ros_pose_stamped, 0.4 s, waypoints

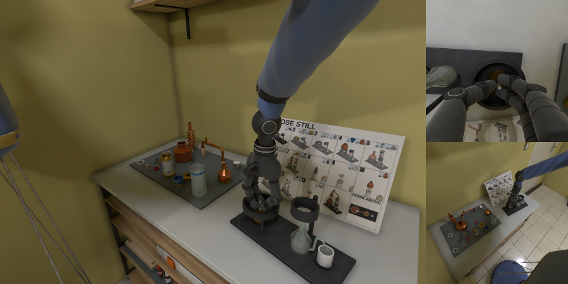R 615 -470 86, 1 3 -100, 17 99 3, 1, tips 0 -14 176, 15 11 178, -15 9 178. Base. Camera 102 -747 535, 68 62 -38, 65 -75 -5
pose: {position: {x: 0.6146, y: -0.4702, z: 0.0855}, orientation: {x: 0.085, y: 0.996, z: 0.016, w: 0.003}}
gripper: {position: 0.0014}
thumb: {thumb_x: 0.0000, thumb_y: -0.0139, thumb_z: 0.1759}
index: {index_x: 0.0152, index_y: 0.0107, index_z: 0.1777}
middle: {middle_x: -0.0152, middle_y: 0.0092, middle_z: 0.1775}
base: {forward: 0.0000, left: 0.0000, turn_left: 0.000}

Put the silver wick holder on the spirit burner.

pose: {position: {x: 0.6134, y: -0.4721, z: 0.0828}, orientation: {x: 0.085, y: 0.996, z: 0.021, w: 0.004}}
gripper: {position: 0.0000}
thumb: {thumb_x: 0.0000, thumb_y: -0.0103, thumb_z: 0.1747}
index: {index_x: 0.0152, index_y: 0.0072, index_z: 0.1765}
middle: {middle_x: -0.0152, middle_y: 0.0077, middle_z: 0.1771}
